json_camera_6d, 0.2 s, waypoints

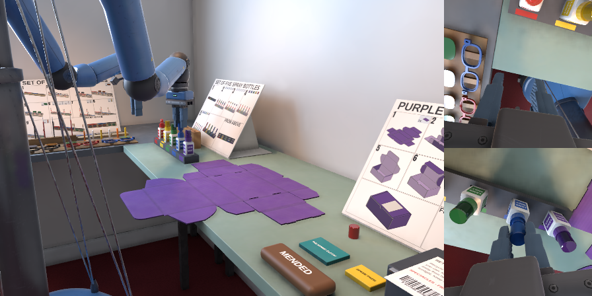R -154 -89 1371, 0 97 24, 83 13 -55, 20. L -349 -146 1513, 1 97 24, 51 20 -84, 38. Base. Camera 366, -1 -97 -24
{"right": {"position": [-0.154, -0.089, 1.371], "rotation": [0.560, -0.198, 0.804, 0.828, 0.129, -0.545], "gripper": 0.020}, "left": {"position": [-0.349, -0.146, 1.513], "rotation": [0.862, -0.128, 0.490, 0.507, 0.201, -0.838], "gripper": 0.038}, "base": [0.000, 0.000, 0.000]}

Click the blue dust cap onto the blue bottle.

{"right": {"position": [-0.154, -0.076, 1.374], "rotation": [0.560, -0.202, 0.803, 0.828, 0.130, -0.545], "gripper": 0.000}, "left": {"position": [-0.349, -0.146, 1.513], "rotation": [0.862, -0.128, 0.490, 0.507, 0.201, -0.838], "gripper": 0.038}, "base": [0.000, 0.000, 0.000]}
